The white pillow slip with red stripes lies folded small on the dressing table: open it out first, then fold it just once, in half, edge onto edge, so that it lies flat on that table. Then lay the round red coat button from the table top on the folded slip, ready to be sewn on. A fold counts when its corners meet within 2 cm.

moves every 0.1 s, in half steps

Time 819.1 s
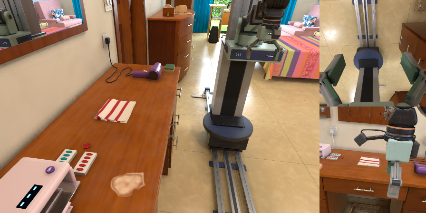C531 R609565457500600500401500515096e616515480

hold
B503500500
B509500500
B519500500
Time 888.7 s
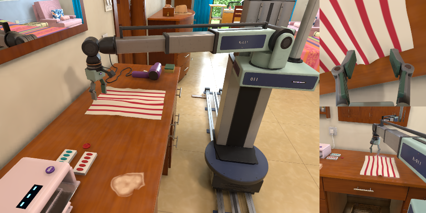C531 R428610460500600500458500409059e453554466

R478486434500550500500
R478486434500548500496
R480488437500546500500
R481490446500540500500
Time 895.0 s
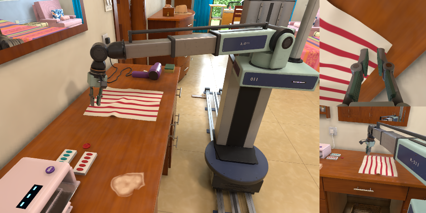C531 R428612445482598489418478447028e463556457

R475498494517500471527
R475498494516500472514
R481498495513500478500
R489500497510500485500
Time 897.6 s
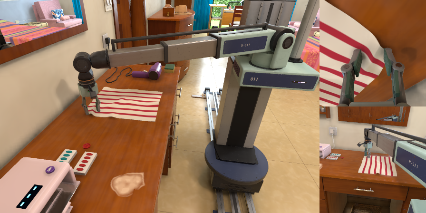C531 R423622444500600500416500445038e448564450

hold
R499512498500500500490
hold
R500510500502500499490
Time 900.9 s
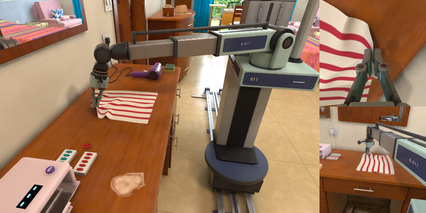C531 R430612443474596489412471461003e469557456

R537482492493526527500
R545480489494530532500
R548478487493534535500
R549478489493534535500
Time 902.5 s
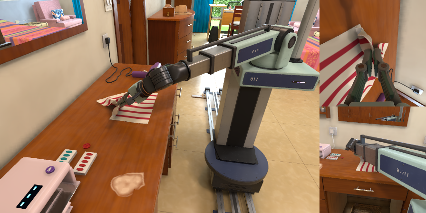C531 R462607434426560531444420521003e525569430

R554518481506540522500
R561526482506540517500
R569536479506542513500
R574546479505542509500
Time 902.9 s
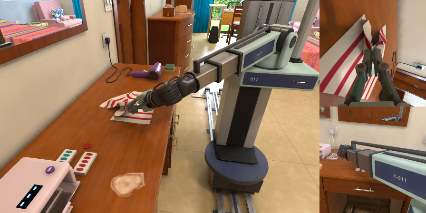C531 R472611432429551549458414529003e532577419

R571552478506540506500
R558546484505532504500
R540534490504524502500
R524520493
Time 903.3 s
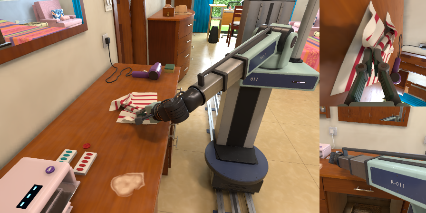C531 R482618429438547563467412534003e535585409

R510508497500508500500
R503504498500504500500
hold
hold
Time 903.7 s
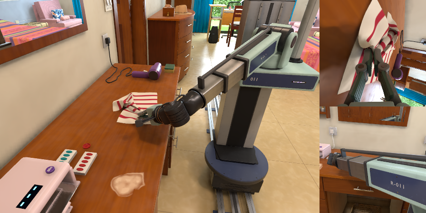C531 R483619428440547565468412534003e535586407

hold
hold
R497496499498494497500
R493492500495486491500
R488486503491476485500
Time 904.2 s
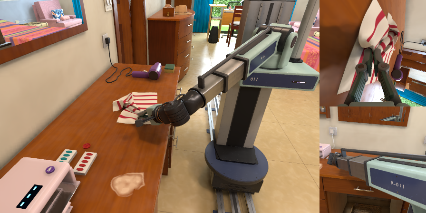C531 R482619428439548563466412534003e535585408

R481482504487468478500
R478480506484464474500
R477480505483462473500
R476480503483460473500
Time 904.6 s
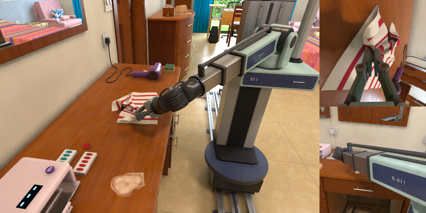C531 R479616429437561548449421533003e535577417

R476480503483460473500
R474480504484460474500
R473484505484460474500
R473488505484460474500
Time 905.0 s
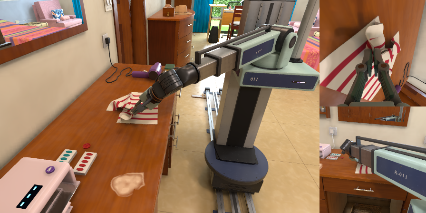C531 R475613429438573529432432526003e531568427

R472492503486462473500
R469494503489466470500
R466498502491470466500
R463502501495472461500
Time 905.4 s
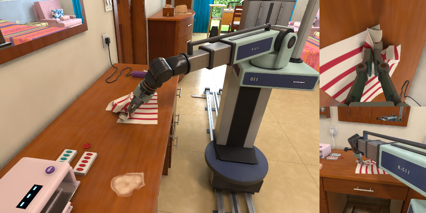C531 R471612430445583514419444517003e523562435

R461506501496472458500
R458510500497472457500
R458514500497472457500
R456514501499474456500
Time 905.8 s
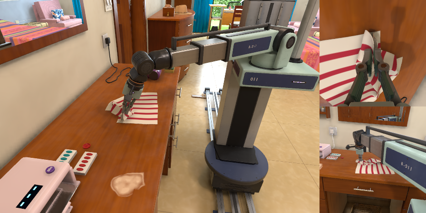C531 R464613430466594504406466503003e506559438

R456516501499474456500
R456518501499474456500
R458518500498476459500
R467516499498480466500
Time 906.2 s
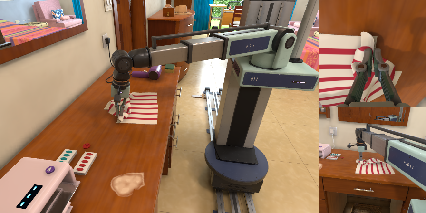C531 R458616430489599501401489490003e487558439

R476512498499486475540
R487508501501490486540
R494504501500494493540
R498502501499498498540
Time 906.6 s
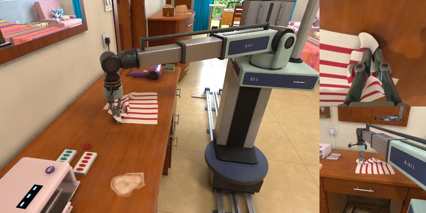C531 R454617430500600500402500483014e478560439

R500496500500500500535
R500480500500502500500
R500460500500500500511
R505442504500498500500
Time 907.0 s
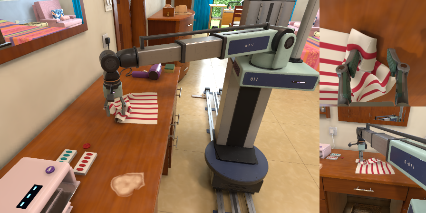C531 R454615430500600500401500483054e478558439

R511434510500492500503
R517444516500480500500
R521460520500466500503
R526478524500456500500
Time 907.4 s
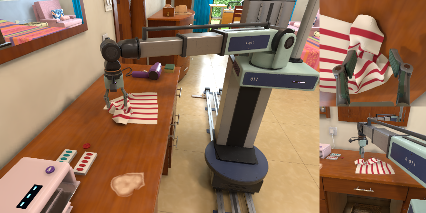C531 R456606432500600500403500474060e480550441

R530484526500452500503
R532488530500450500500
R532488530500450500504
R535490530500450500500
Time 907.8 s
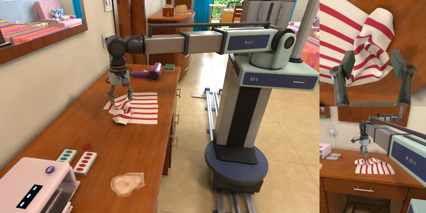C531 R461604436500600500414500450067e485548445

R535492530500450500500
R536494532500450500500
R536496532500450500504
R537498534500450500500
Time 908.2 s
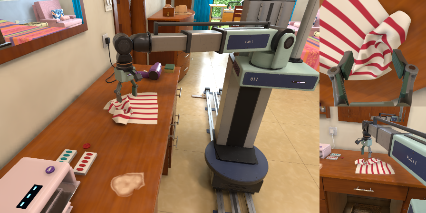C531 R467603441500600500431500428071e491547449

R540500534500450500500
R543502537500450500500
R543506537502450499504
R544508539502450499500
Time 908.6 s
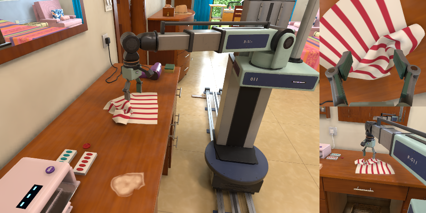C531 R473603447500600500453500412075e497547455

R544512539502452499500
R547512539500452500500
R546512538500452500500
R542512535500454500500
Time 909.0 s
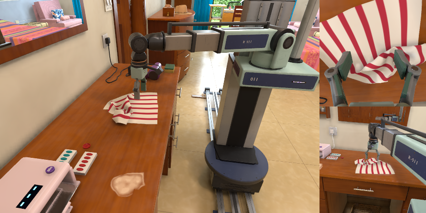C531 R480605453500600500478500402075e504548460

R538510531500460500503
R529508525500470500500
R519504516500478500500
R511502510
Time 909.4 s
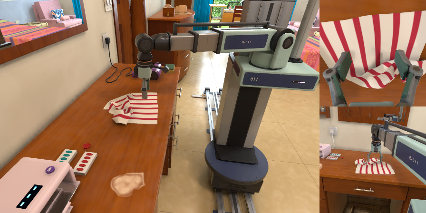C531 R486606457500600500497500400078e510550464

R505502504
hold
hold
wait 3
R500514500
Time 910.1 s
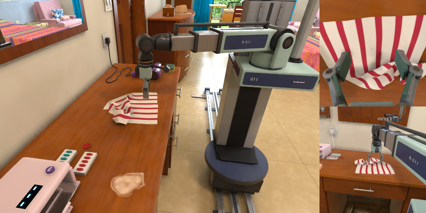C531 R486606458500600500500500400078e510550464

R500530500500498500500
R502556499500496500500
R502576499500494500500
R504580500
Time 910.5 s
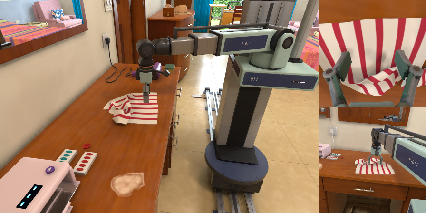C531 R486613458500600500501500400078e510556464

R503572501500496500500
R503554501
R500538500
hold
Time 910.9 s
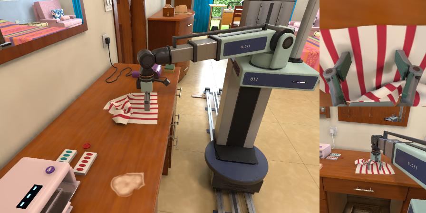C531 R487623458500600500503500400078e511564464

R500510500
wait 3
R500504500
hold
R500506500
R501506495500506500500
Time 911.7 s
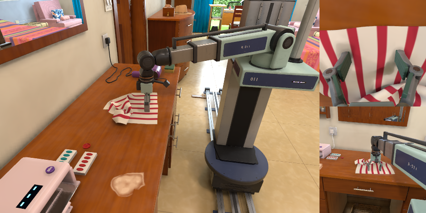C531 R487624458500600500503500400078e511565464

R503506482500514500500
R505506469500528500497
R505506455500538500508
R506506447500546500500
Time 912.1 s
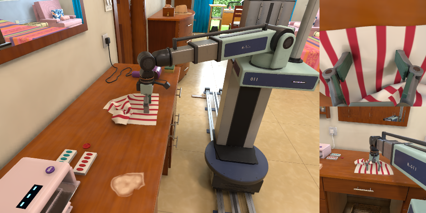C531 R487624454500600501492501400078e511565461

R503506444499550498500
R501506443497552499500
R496506444497554499500
R492506444498554501500
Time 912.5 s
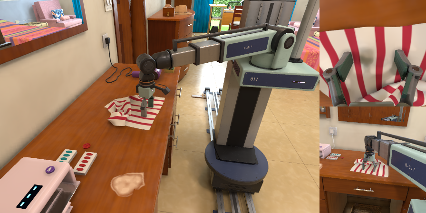C531 R487624446500600501465501406077e511565454

R487506447498554501500
R483506449498554501500
R480506451498554501500
R475506455498554501500
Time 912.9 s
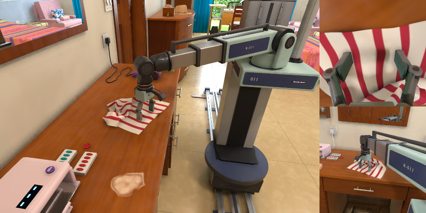C531 R485624438500600501440501420077e508565447

R471506457498552501500
R469506460498552501500
R467506464498552501500
R464506468498554501500
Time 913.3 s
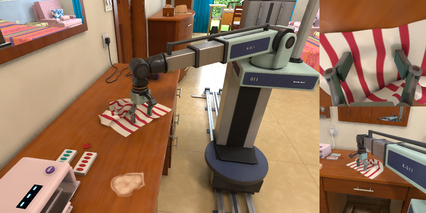C531 R481624432500600501420501440077e504565442

R459506471498554501500
R457506475498554501500
R455506480498554501500
R456506485500554500500
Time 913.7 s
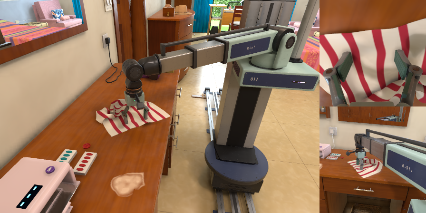C531 R475624428501600500406501465077e498565438

R453506489500554500500
R454506493501554502500
R451506497499552503500
R451506504499552503500
